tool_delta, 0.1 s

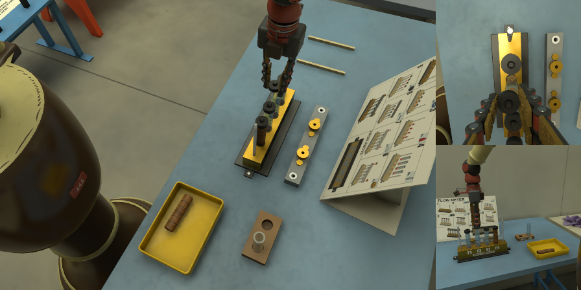R 101 660 574, -1 100 0, 90 1 -44, 29. Camera 1668, -6 86 52, 100 7 0

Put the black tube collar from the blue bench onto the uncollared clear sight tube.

R500506498499500500493
